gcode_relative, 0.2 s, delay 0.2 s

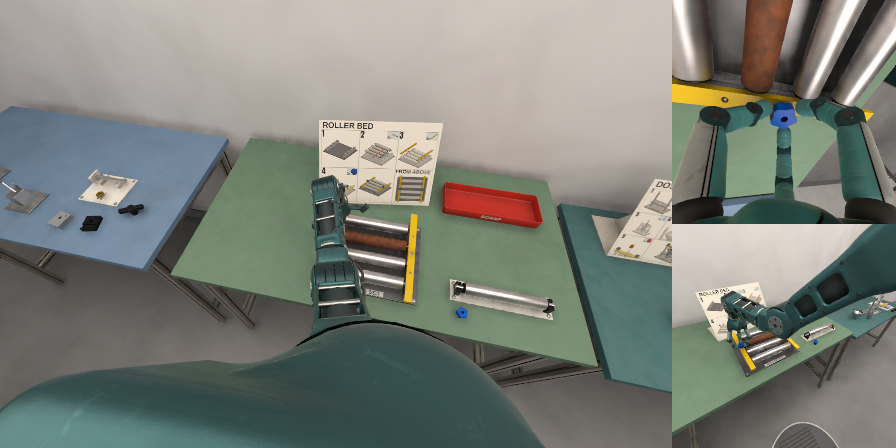R 538 221 86, -21 2 -98, -97 8 21, 31, tips 0 -24 151, 21 12 152, -21 12 152. Base. Camera 96 27 861, 52 21 -83, 37 -93 0

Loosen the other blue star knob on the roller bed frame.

G91 G1 X0.0 Y-0.6 Z0.5 A0.1 B0.1 C-25.4 S49.2
M100 (thumb) 0.0 2.5 -0.2
M100 (middle) 0.9 -0.4 -0.1
